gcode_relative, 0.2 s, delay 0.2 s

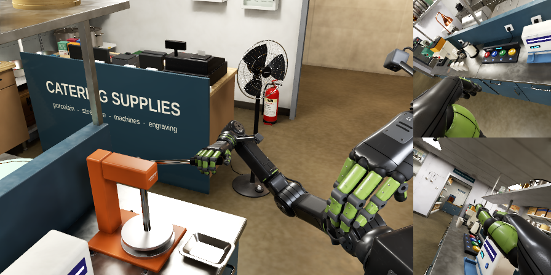R 277 -574 319, 44 59 -67, 59 38 72, 0, tips 64 96 80, 23 80 105, 5 85 111, -14 78 106, -32 68 91. L 293 -6 643, 0 0 -100, -100 0 0, 96, tips 15 12 123, 21 -106 124, 4 -106 125, -13 -107 122, -28 -104 102. Camera 653 301 970, -33 -82 -47, -93 37 0

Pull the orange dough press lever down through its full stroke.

T1 G91 G1 X-0.5 Y-0.1 Z-3.4 A-0.8 B-0.1 C-0.2 S0.0
